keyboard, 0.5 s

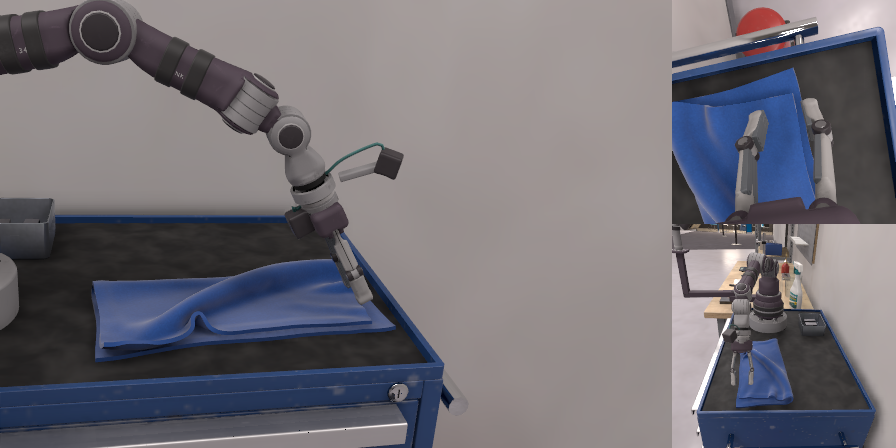R 51 328 750, 44 88 15, 31 0 -95, 32. Camera 386, 3 33 94, 100 -9 0

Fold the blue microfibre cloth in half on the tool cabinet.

> d3 f32 w4 l1 x8
